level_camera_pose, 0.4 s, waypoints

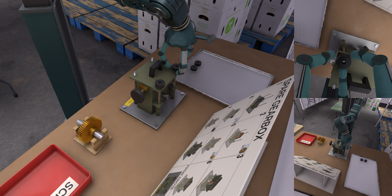R 105 410 566, 0 100 0, -75 0 -66, 38, tips 0 -28 151, 24 14 152, -23 14 151. Base. Camera 571, 1 70 71, 100 -1 0
R526602392500600500425500434038t500500500i500500500m500500500 B500500500

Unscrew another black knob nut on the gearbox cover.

R526603391500600500420500440046t500497501i503502501m496503500
